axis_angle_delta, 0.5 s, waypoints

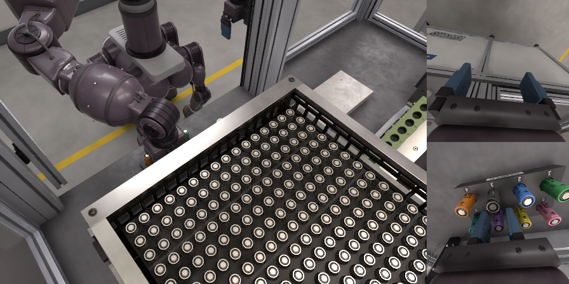R 773 -357 57, 0 1 -100, 0 100 1, 31. L 517 119 108, 0 0 -100, 0 100 0, 94. Camera 1160 -542 744, -43 37 -82, 64 77 2

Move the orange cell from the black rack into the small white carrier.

right position: -1.5 -1.2 3.6; rotation: 0.50 -0.87 0.04 0.1
left position: -0.1 0.0 0.0
